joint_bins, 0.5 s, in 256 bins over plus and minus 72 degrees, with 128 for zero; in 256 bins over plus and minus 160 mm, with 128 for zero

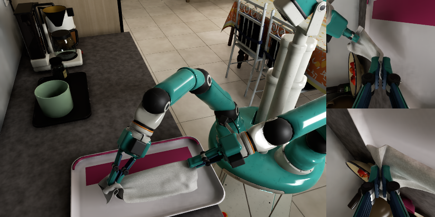R joints -4 32 47 -31 55 -39, 710 -320 96, 73 -14 -67, -40 70 -59, 3. L joints -35 28 85 27 20 51, 560 -160 94, 52 -75 -41, -37 24 -90, 3. Torso joints 298. Camera 1006 -13 659, -69 -37 -63, -47 88 -1

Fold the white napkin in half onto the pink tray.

128 129 127 128 128 128 0 128 128 128 128 127 127 0 128
